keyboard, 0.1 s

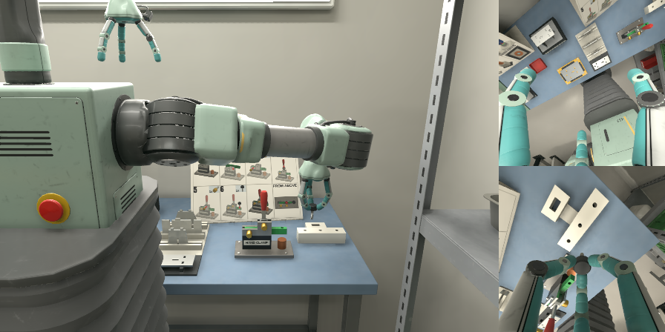R 198 411 972, 1 100 -1, 12 -1 -99, 22, tips 0 -18 146, 17 10 147, -17 10 146. L -334 -30 965, 0 100 0, 100 0 0, 142, tips 0 82 147, 71 -41 147, -71 -41 147. Base. Camera 554, 0 28 96, 100 0 0

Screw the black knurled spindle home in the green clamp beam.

R> a19 r2 s6 q6 x15
